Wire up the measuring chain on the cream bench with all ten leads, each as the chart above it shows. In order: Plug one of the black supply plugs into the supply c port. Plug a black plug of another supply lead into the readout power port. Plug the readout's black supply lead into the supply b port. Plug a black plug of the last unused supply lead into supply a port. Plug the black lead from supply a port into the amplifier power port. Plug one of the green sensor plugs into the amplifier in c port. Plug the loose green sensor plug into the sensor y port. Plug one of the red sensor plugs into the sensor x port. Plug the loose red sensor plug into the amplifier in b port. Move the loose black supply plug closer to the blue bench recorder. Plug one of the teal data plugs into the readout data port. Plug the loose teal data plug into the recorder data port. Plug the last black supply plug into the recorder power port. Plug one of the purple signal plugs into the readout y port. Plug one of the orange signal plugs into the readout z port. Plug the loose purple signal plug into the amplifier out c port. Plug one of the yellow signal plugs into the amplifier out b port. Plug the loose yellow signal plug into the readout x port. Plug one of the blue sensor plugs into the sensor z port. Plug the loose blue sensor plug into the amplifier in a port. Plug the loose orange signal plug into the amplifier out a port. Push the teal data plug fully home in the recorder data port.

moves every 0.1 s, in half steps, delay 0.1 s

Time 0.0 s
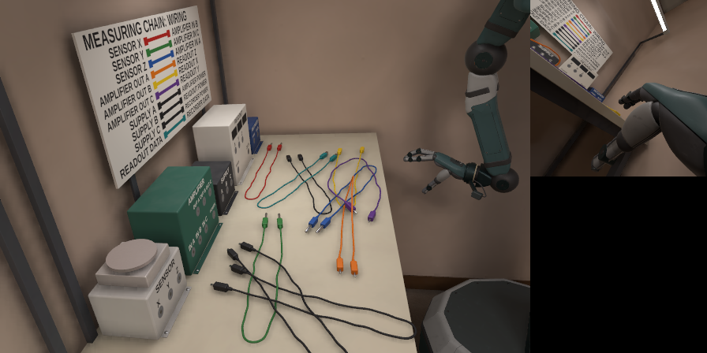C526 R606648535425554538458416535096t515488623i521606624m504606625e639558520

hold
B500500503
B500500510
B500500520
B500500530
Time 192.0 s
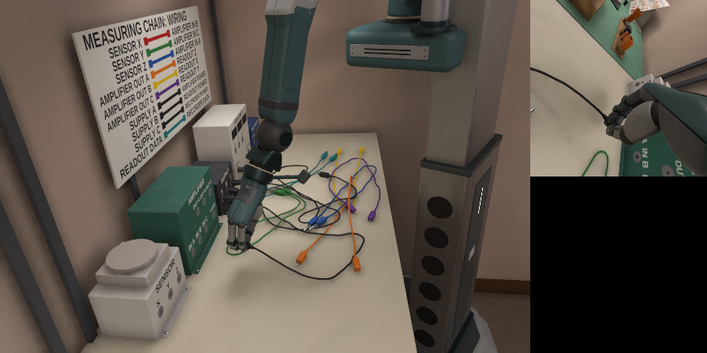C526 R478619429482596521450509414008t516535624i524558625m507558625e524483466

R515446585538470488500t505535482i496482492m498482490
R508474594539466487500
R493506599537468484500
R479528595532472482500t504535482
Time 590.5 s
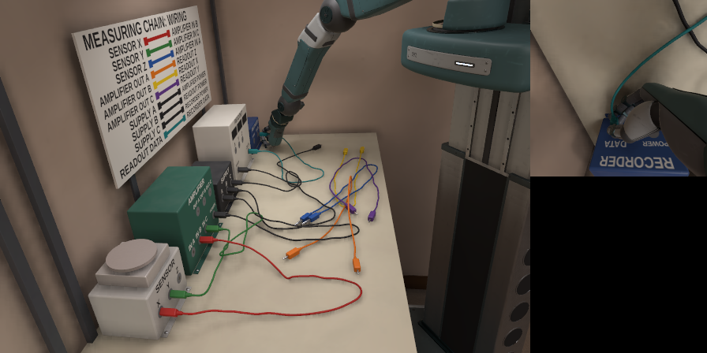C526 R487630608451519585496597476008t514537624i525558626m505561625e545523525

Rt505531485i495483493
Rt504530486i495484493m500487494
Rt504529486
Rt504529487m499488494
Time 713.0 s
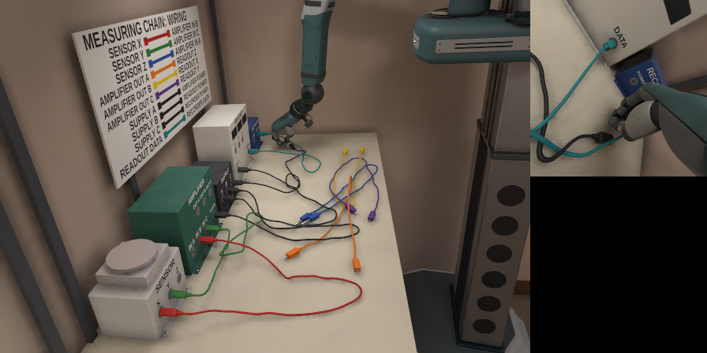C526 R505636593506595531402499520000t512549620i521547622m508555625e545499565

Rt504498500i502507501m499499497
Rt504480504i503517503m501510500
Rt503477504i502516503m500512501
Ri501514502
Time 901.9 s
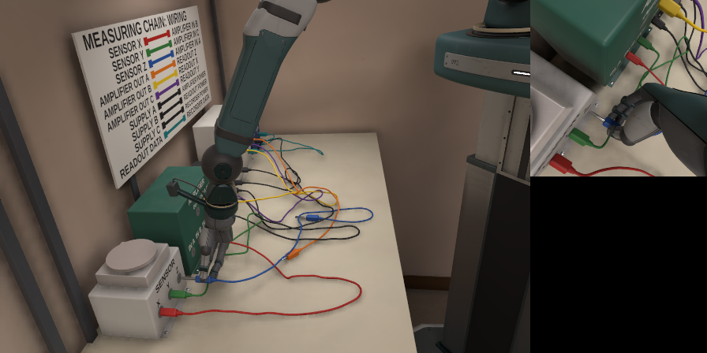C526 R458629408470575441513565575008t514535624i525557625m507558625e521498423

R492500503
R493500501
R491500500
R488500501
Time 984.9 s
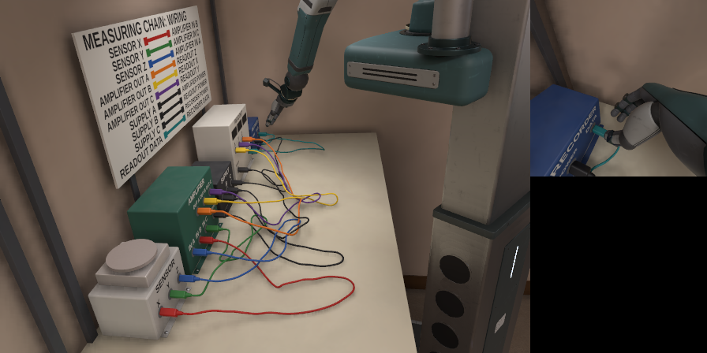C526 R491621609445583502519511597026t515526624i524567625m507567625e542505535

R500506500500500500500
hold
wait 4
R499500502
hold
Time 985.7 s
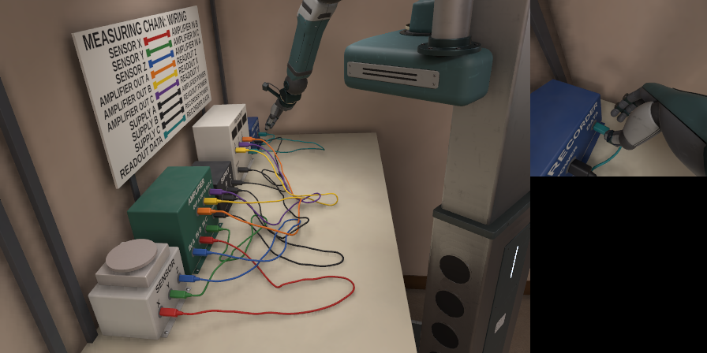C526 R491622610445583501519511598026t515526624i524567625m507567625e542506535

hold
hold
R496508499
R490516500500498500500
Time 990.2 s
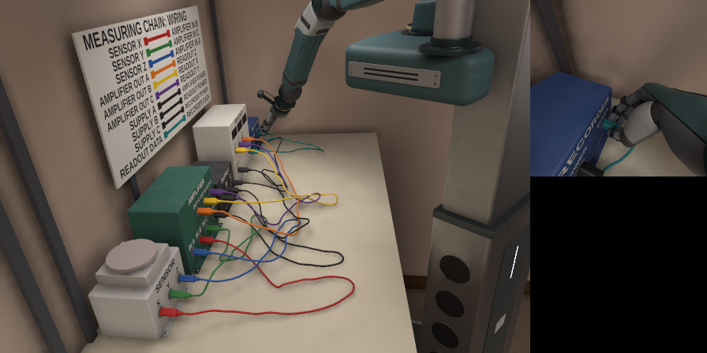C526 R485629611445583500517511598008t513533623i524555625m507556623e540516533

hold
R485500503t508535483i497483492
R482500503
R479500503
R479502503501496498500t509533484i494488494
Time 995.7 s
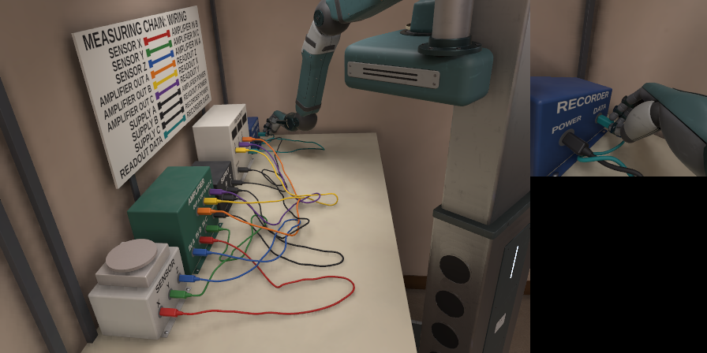C526 R489629608441573535500457590001t514540623i523558625m506555625e542525532

R492502504i500498499
hold
R492500504
Rt502504499i500499500
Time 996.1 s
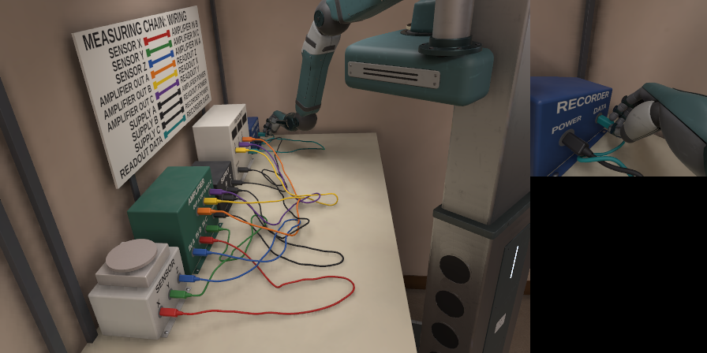C526 R489629608441573535500457591002t514539624i523557624m506554625e542525532

hold
hold
R489500504
R488500505
R488500505
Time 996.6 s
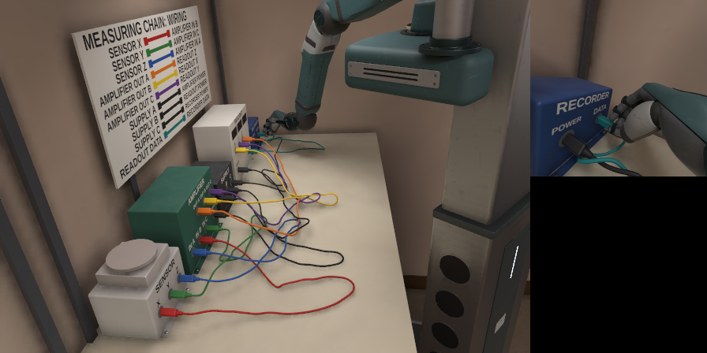C526 R489629608441573534500458591001t513539624i524557625m506553625e542525532

R488500505502500501500
hold
hold
R485502506
R484502507
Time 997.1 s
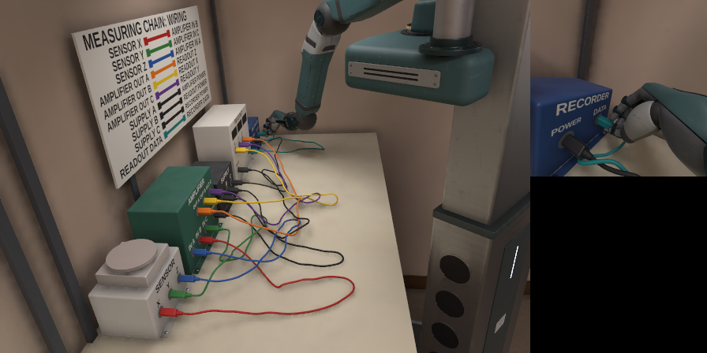C526 R489628609441573535500457590001t513538624i523556625m506553624e542525532

hold
hold
R481500508502498501500
R478500508
hold
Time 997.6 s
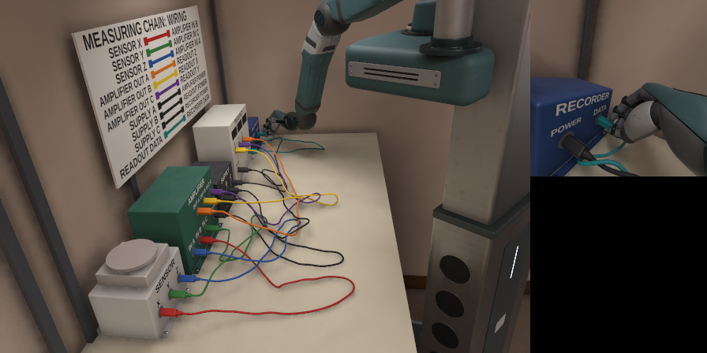C526 R489628609441573534500458591002t513538624i523556625m506552624e541525532

Rt503507498m500498500
hold
Rt504509497i499498499m500497499
R482502506
R487504503t504511497i500498499m500496499
R496506499502500501500
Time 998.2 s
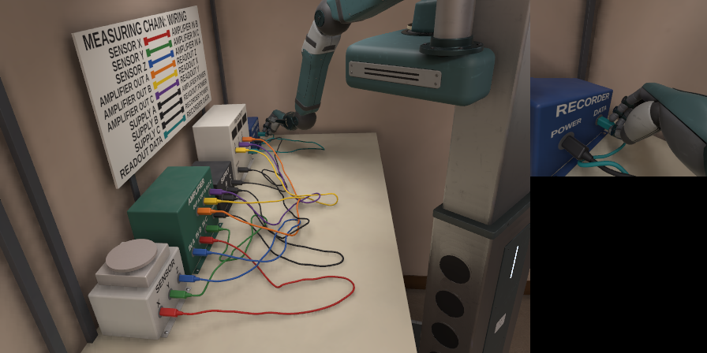C526 R489628609441573535500457590001t512538623i523555624m506552624e541525532

R497506497t504506498i500501500m500500499
R498506499t503496500i500506501m501507500
R499504502t502490501i500509501m501512501
R499502502t502488502i500508501m500511501
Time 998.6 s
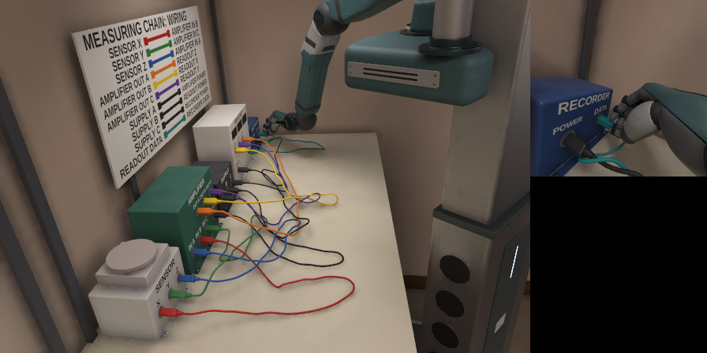C526 R489629608441573535500457590006t514537623i523560625m506556624e541525532

Ri500506500m500511502
Ri500502500m500506501
R502500501t500499500m500501500
R502500501500500500500m500498500
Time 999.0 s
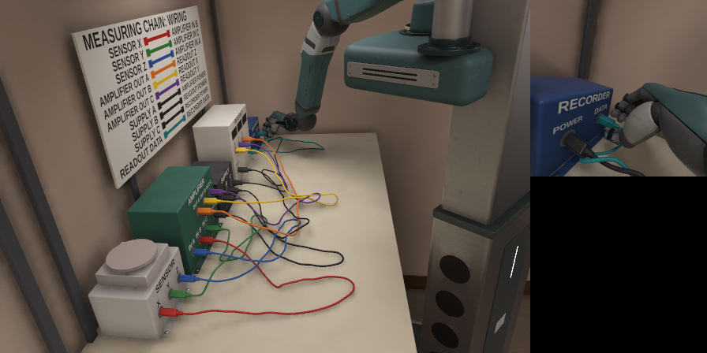C526 R489629608441573535500457590025t515527625i523566625m506568625e542526532

Rm500498500
hold
R500494497t500499500i500501500m500501500
R503484497
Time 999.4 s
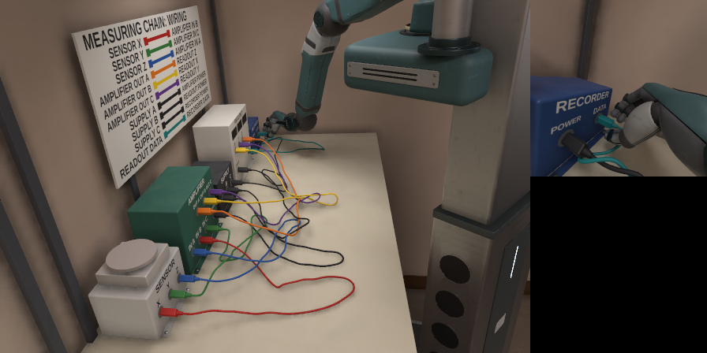C526 R489629608441573535501457590024t515528624i523566625m506566625e542525532

R507470495498500499500
R508454494496502499500
R511438493493502496500t500496500i500504500m500504500
R515422491486502491500
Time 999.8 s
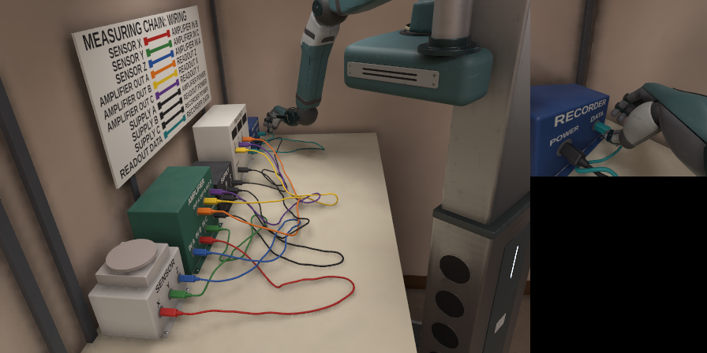C526 R491621607442574534501459591026t515526624i523567625m506567625e541512534

R520412485482502488500t500494500i500506500m500506500
R527412473479500485500
R537426455480500483500t500497500m500503500
R546446434483498483500
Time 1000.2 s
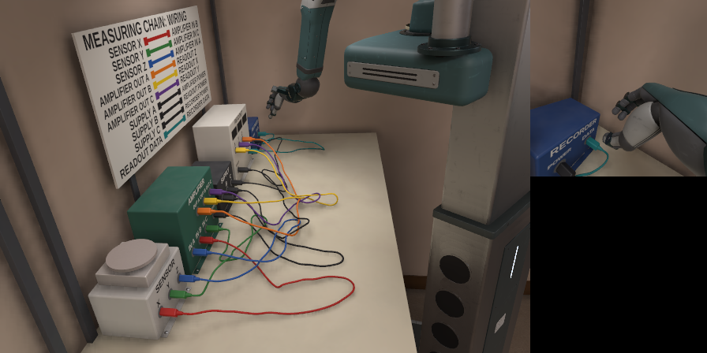C526 R496603602449583524498471596038t515521624i523574625m506573625e543485533

R553464420484496482500
R559476409484496482500
R559482406486496483500
R558484408487494484500
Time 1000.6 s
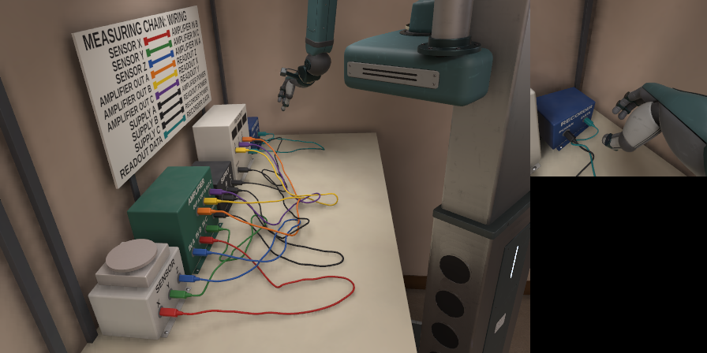C526 R508596587458590515494481598039t515520624i524574625m506574625e546471530

R552488418489494485500
R542490436489496488500
R526494459494498492500
R511498480
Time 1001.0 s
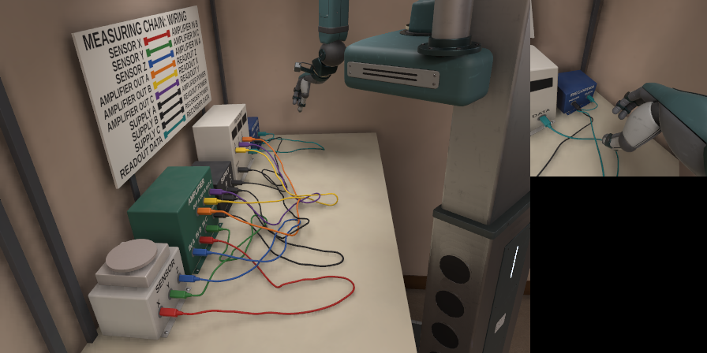C526 R520593568468594506489490599039t515520624i524574625m506574625e550460525

hold
R499500502498500499500
hold
R500500500
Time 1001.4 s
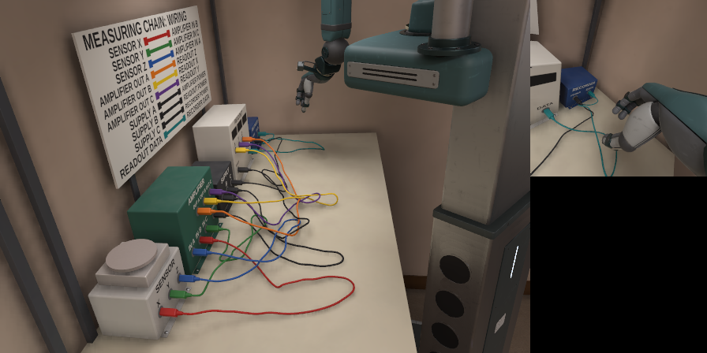C526 R521593567469595505488491599039t515520624i524574625m506574625e550459525

hold
hold
hold
hold
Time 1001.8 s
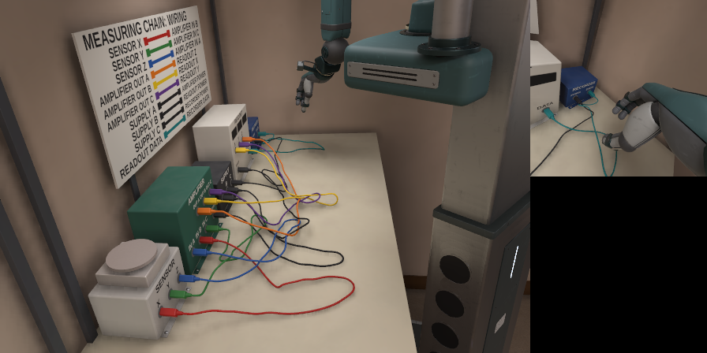C526 R521593567469595505488491599039t515520624i524574625m506574625e550459525

hold
hold
hold
hold
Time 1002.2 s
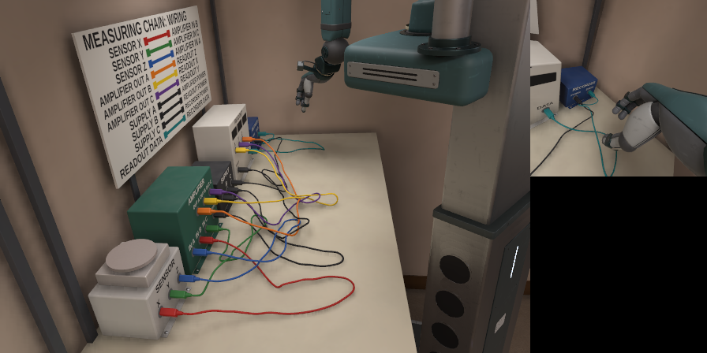C526 R521593567469595505488491599039t515520624i524574625m506574625e550459525

done
